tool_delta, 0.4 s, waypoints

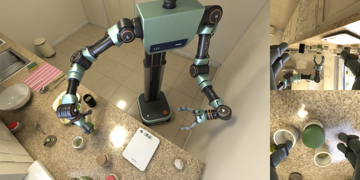R -374 766 237, -1 100 0, 59 1 -80, 90, tips 0 -54 145, 12 53 146, -12 53 147. L 241 791 271, -86 50 6, -5 4 -100, 104, tips 0 61 146, 12 -60 147, -12 -60 147. Camera 1815, -6 84 54, 100 8 0

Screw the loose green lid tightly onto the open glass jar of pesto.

R534524455500500500501t500500500i500500500m500500500 L500500500500500500501t500501500i500500500m500499500
